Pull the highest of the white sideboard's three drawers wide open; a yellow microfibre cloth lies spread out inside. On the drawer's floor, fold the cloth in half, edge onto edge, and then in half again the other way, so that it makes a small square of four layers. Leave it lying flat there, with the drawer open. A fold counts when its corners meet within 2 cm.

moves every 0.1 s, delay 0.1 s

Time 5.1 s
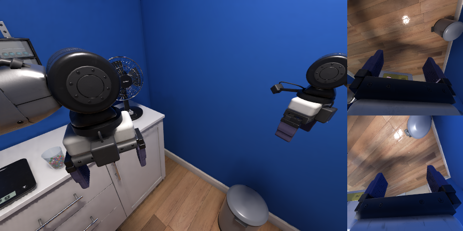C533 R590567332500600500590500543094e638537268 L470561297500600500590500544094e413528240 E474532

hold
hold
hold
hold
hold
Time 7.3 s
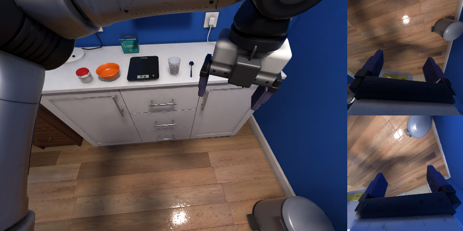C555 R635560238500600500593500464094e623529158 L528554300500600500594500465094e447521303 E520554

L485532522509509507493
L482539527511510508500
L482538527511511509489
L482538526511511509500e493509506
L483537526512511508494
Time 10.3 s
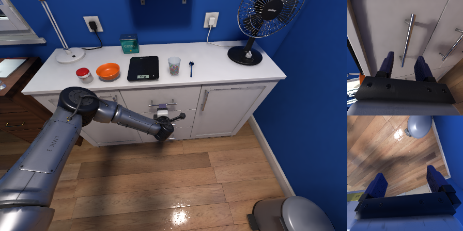C555 R635560238500600500593500464094e623530158 L485652369492534594503594466050e424585319 E520554

L498511527500500500494e500515498
L497513531e499518497
L496513529500500500490e504513498
L497510525
L499507519
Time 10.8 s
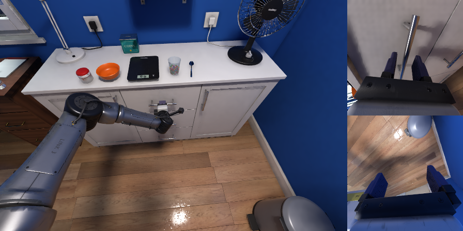C555 R635560238500600500593500464094e623530158 L483657382492534594503594466038e426591318 E520554

L500504511
hold
L499500500
L499499500500500500462
hold
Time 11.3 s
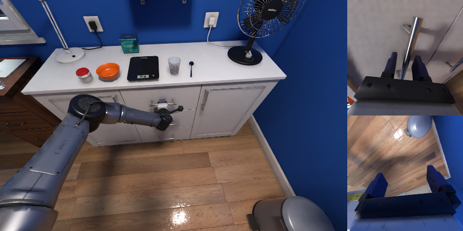C555 R635560238500600500593500464094e623530158 L483658386492534594503594466038e427593318 E520554

L500500500
hold
hold
hold
hold
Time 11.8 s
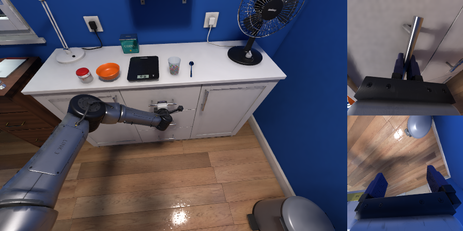C555 R635560238500600500593500464094e623530158 L483659386492534594503594466012e427593318 E520554

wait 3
L501500492
L502500482
L503500467
L505500454e494497500
L505500449e496498500
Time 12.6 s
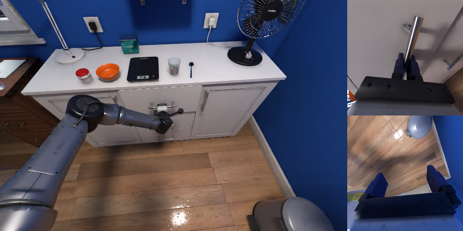C555 R635560238500600500593501464094e623530158 L483659380492534594503594466012e425593317 E520554

L505500452e497502499
L505500454e499504499
L505500453e502506499
L505500451e504507499
L505500450e506510498
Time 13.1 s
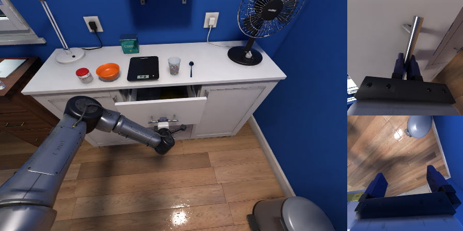C555 R635560238500600500593501464094e623530158 L486658354492534594503594466012e424594317 E520554

L505500451e509511498
L505500451e511512498
L505500451e513514497
L506500452499500499500e520510498
L506501462e547480505
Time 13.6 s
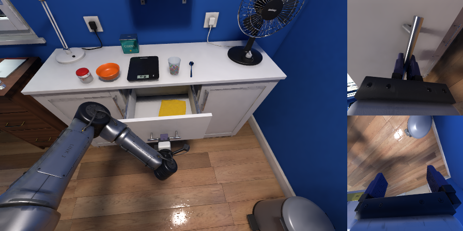C555 R635560238500600500593500464094e623530158 L488659328492533594503594467012e429601316 E520554

L504500475e557462507
L503500484e551466502
L503500484e543477497
L503500482499500500500e537483495
L502500486e524488496
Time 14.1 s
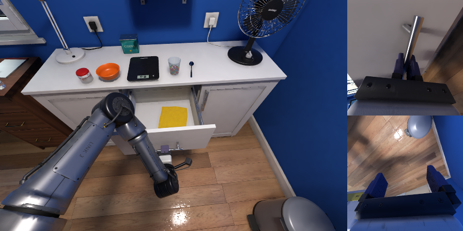C555 R635560238500600500593501464094e623530158 L489658314492534594503594467012e454588317 E520554

hold
hold
hold
L501500500499500500524
hold
hold
